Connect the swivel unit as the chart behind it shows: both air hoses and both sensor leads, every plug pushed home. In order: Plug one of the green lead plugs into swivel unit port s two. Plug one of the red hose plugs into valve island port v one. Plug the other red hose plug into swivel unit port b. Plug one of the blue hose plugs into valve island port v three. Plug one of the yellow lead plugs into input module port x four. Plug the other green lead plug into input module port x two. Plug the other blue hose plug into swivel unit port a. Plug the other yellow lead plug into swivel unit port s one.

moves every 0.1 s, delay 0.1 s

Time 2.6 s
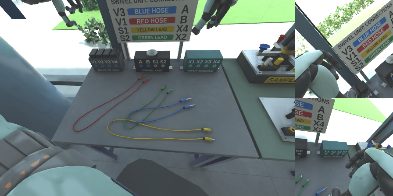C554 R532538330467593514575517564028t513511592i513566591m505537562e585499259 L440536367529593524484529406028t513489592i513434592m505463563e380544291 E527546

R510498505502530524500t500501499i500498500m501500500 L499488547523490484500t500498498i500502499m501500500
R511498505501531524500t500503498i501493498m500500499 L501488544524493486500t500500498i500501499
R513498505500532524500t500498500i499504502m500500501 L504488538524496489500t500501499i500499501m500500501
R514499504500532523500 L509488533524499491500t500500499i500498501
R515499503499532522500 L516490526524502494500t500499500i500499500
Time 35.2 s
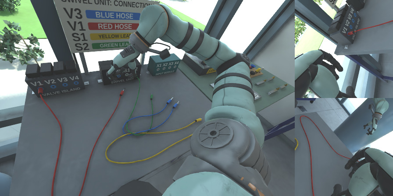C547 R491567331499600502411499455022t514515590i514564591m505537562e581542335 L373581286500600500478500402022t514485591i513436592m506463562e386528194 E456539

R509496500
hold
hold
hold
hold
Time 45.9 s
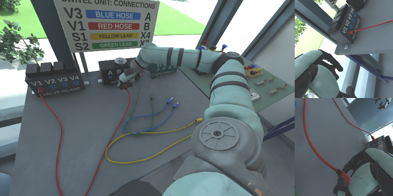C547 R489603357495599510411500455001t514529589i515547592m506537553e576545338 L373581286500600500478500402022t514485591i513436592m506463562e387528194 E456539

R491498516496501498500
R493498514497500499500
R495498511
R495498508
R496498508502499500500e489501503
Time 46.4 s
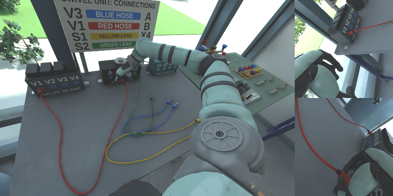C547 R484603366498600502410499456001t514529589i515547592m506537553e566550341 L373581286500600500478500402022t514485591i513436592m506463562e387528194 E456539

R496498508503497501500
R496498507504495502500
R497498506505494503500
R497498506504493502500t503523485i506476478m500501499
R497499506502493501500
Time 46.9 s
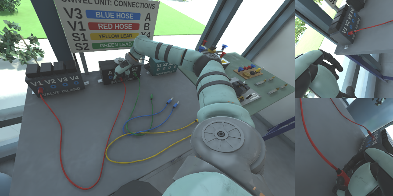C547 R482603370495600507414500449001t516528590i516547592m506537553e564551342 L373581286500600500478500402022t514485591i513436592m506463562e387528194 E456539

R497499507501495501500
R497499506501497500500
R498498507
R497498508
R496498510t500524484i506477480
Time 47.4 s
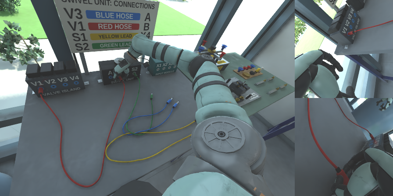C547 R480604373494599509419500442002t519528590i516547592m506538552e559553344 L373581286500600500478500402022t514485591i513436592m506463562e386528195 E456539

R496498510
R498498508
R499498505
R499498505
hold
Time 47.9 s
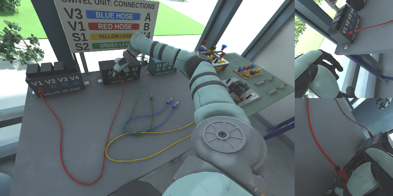C547 R479604375494599509419500442001t520529590i515548592m506538552e557553344 L373581286500600500478500402022t514485591i513436592m506463562e386528195 E456539

R500498503500505500500
R502497500500510500500
R502497499499510501500
R502497498499508501500
hold
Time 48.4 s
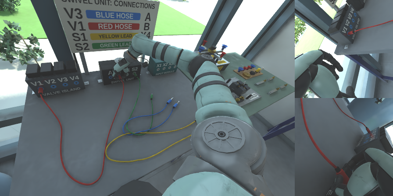C547 R480604375494599510413500450001t519529590i515548592m506538552e560552343 L373582286500600500478500402022t514485591i513436592m506463562e387528194 E456539

hold
Rt501518488i505480485
R501498499500500500500t500507497i501492496
R500498499t500499500i500500501
R500498499501500500500t500499500i500501500
R501495499t500499499i500501499
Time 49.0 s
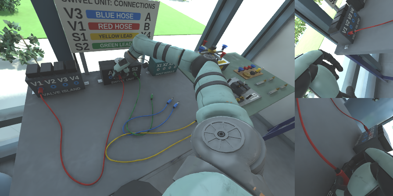C547 R480603374494599510412500453004t518527590i515549593m506538552e561552343 L373581286500600500478500402022t514485591i513436592m506463562e387528194 E456539

R501492497t500499499i500502499
R502485494t499495501i499506499m500500502
R504478491t498490502i499512499m500499505
R507470487499501500500t497489501i499512499
R509464483498502499500t497492500m500500505
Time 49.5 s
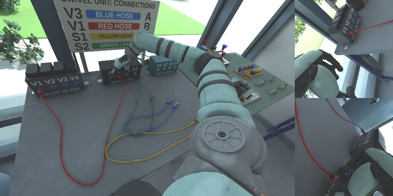C547 R481596371494599510411500453015t516520591i514558592m506537555e564548342 L373581286500600500478500402022t514485591i513436592m506463562e387528194 E456539

R508459483497505498500t498497499m500500505e510476495
R507455486496509498500
R504457491495511498500t499500500m500499503
R502464496494511498500
R501473499495509499500
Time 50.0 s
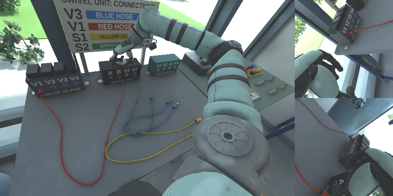C547 R484574365499600504406500467022t514515591i514564592m506537561e570537339 L373582286500600500478500402022t514485591i513436592m506463562e386528194 E456539

R500482500497506499500
R500491499499503500500
hold
R501498499500500500500
hold
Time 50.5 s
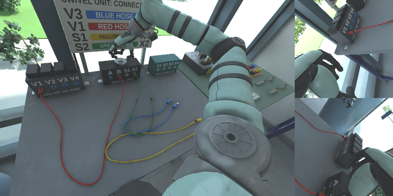C547 R484568365500600500403500475022t514515591i514564592m506536562e570534339 L373582286500600500478500402022t514485591i513436592m506463562e387528194 E456539

hold
hold
Re497493500 Le499502503
Re498485497
Re497484497
Re496483497
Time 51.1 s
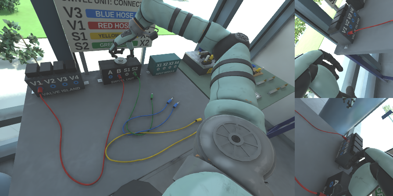C547 R485568365500600500403500474022t514515591i514564592m506536562e570530338 L373581285500600500478500402022t514485591i513436592m506463562e387527194 E456539

Re496485497
Re494486498
Re494485497
Re493484497
Re492485497
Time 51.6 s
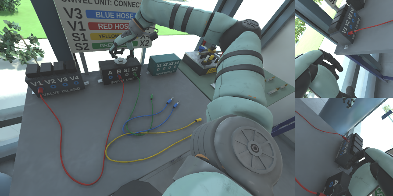C547 R484568365500600500403500474022t514515591i514564592m506536562e569522335 L373582286500600500478500402022t514485591i513436592m506463562e387528194 E456539

Re492484496
hold
hold
hold
R507501498500503500500
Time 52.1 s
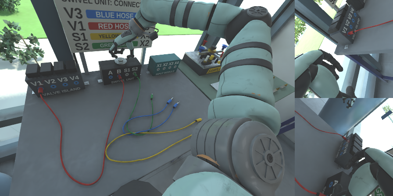C547 R484568365500600500403500475022t514515591i514564592m506536562e568516334 L373581286500600500478500402022t514485591i513436592m506463562e387528194 E456539

R514504496501506500500
R526508494501511500500e529512492
R538513492501516500500
R549517490502520500500
R554519489502523500500
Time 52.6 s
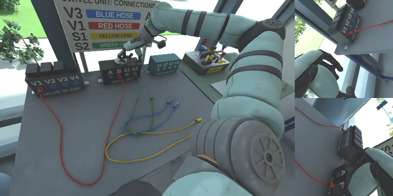C547 R496572363500600502400500491022t514515591i514564592m506536562e581520329 L373581285500600500478500402022t514485591i513436592m506463562e387527194 E456539

R556520489502524499500
R556521489502524499500
R555521489502524499500
R554521489501523498500
R550523490501520498500
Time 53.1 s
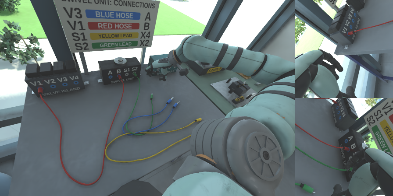C547 R526584358501600506407499536022t514515591i514564592m506536562e608535307 L373581286500600500478500402022t514485591i513436592m506463562e386528194 E456539

R544525492501516498500e514497466
R535525494500510498500e507487478
R525522495500505499500e501484489
R516516497e499487496
R509510498500501499500e499493500
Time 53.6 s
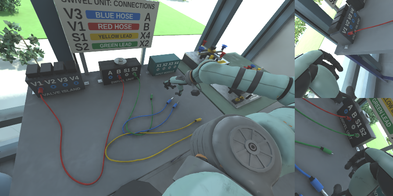C547 R547598354505600507419500559022t514515591i514564592m506536562e615533290 L372581286500600500478500402022t514485591i513436592m506463562e386528195 E456539

R504504498e499496502
hold
hold
hold
R497505497498502496500t500505500i500495500e494491513
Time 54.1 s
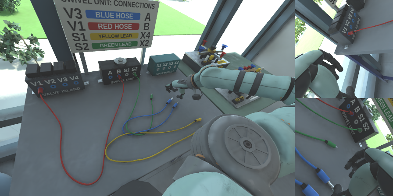C547 R550602354506600507420501560022t514515591i514564592m506536562e615531289 L372581286500600500478500402022t514485591i513436592m506463562e386528194 E456539

R494514493497505491500e488484524
R492521492496506490500t501505500i501495500
R493523493497506491500i501495500
R496518495498504494500i501495500
R499512496t500501500i500495500
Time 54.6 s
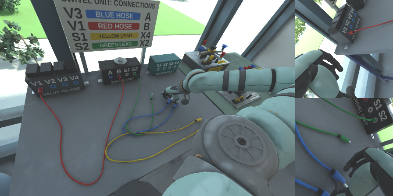C547 R547612351521598500427516566013t514521591i515557592m506536562e610527300 L373581286500600500478500402022t514485591i513436592m506463562e387528194 E456539

Rt500502500i500495500
R500500499t500503500i500495500
Rt500504499i500495500
Rt500504499i500495500
R501499499t500504500i500495501
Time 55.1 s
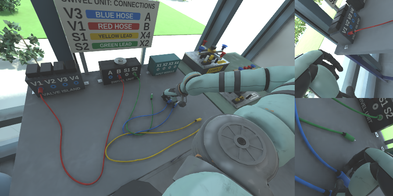C547 R547614350521598499427517566006t514524590i515549591m506536562e608527304 L373581286500600500478500402022t514485591i513436592m506463562e386528194 E456539

Rt500499500i500500501
Rt501509496i502492495m500500499
R501499499t503519489i504484487m500500497
R501495499t504525484i505479481
R500489499m500500497
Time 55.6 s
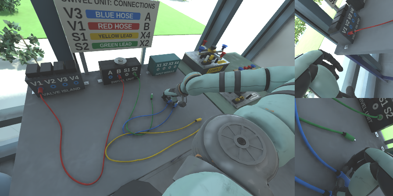C547 R547614350521598499427517566003t515527590i516548591m506536560e608527303 L373581286500600500478500402022t514485591i513436592m506463562e386528194 E456539

R500481499t503525483i505477480m500500497
R499474499e505499490
R495470497500498500500i506476480m500500497e504500492
R487470495500495500500e501499498
R475477493500492501500e495500510
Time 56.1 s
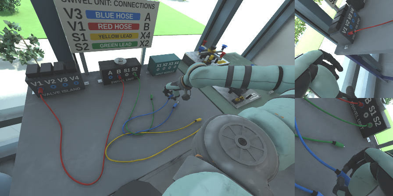C547 R545602350521598500426516565001t515528590i516548592m506536556e610527298 L372582286500600500478500402022t514485591i513436592m506463562e386528194 E456539

R463484490501489501500m500500498e490501521
R452490487501485502500
R446494485501483503500
R443496484501482503500
R443497483501481503500i506476478m500501499
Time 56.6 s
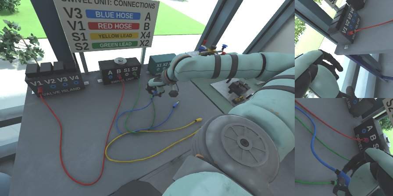C547 R521596343518598506411513543001t515528590i515548592m506536554e603526310 L373581286500600500478500402022t514485591i513436592m506463562e387528194 E456539

R443496483501481503500
R442496484501481504500
R442497484500482504500e450499534
R443497484500482503500e447500530
R443496484500481504500e446500524
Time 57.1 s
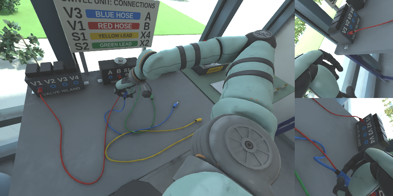C547 R489594335510599512401509510002t515528590i516548592m506537553e580526332 L373581286500600500478500402022t514485591i513436592m506463562e387527194 E456539

R442497484500481504500e445502520
R442497484500482504500
R443497485499482504500
R445498486499482504500
R447500488499483503500
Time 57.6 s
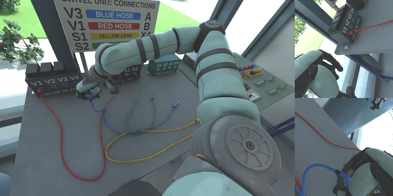C547 R456594327500599513403504474002t515528590i516548592m506537553e550527342 L373581286500600500478500402022t514485591i513436592m506463562e387527194 E456539

R455505495500487503500
R464511501500490503500
R477515507500494502500
R487517511500498502500
R494513510
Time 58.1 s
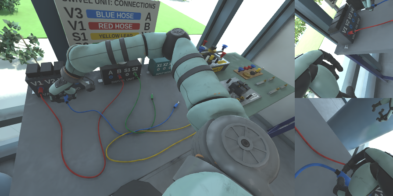C547 R436599326495599511410501455002t515528590i516548592m506537553e530536342 L373581285500600500478500402022t514485591i513436592m506463562e387527194 E456539

R498508507
R500503503
R500500500
hold
hold
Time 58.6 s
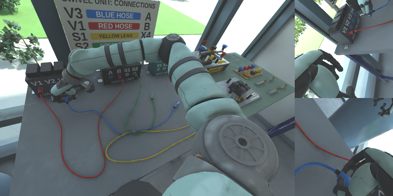C547 R434603328494599511410500456002t515528590i516548592m506537553e528540342 L373581285500600500478500402022t514485591i513436592m506463562e387527194 E456539

R500499504499500499500t503523484i506476477
R497499508496500498500
R494499513493500496500
R493499517491500495500
R493498516492500497500
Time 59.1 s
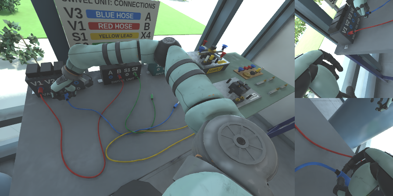C547 R432603333499600503410501455002t515528590i516548592m506537553e525543342 L373581285500600500478500402022t514485591i513436592m506463562e387527194 E456539

R493498514494500498500
R495498512
R497499510
R497498508503499501500
R496498507505498503500e493499497
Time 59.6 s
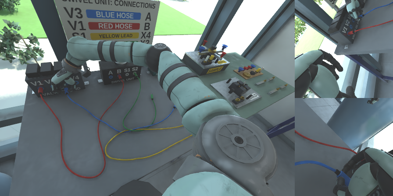C547 R429603340502600496411500455002t515528590i516548592m506537553e519548340 L373581285500600500478500402022t514485591i513436592m506463562e387527194 E456539

R497498506508496504500
R498498505509494505500
R498498506507493504500
R498498507504493503500
R498499507502495502500
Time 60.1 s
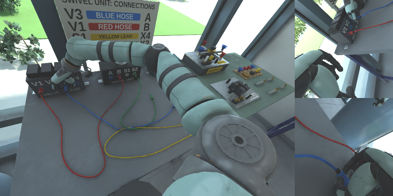C547 R426604344495600508416500446002t517528590i516547592m506537553e518548340 L373582286500600500478500402022t514485591i513436592m506463562e387528194 E456539

R499498507501497501500
R499497508501498500500
R498498509
R497499511
R497499512t500524482i506477479
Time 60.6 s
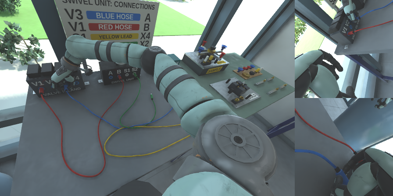C547 R425604347494599509419500442002t519528590i516547592m506537553e515550340 L372582286500600500478500402022t514485591i513436592m506463562e387528195 E456539

R498498509
R500498507
hold
R500498506500502500500
R501498503500506500500
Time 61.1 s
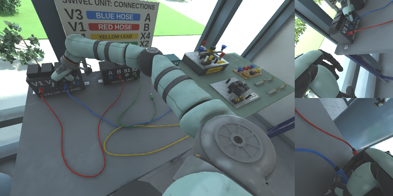C547 R424604348494599509419500442001t521528590i516547592m506537553e513551339 L372582286500600500478500402022t514485591i513436592m506463562e387528195 E456539

R503497501500510500500
R504497500499510500500
R504497499499508501500
hold
R503497499
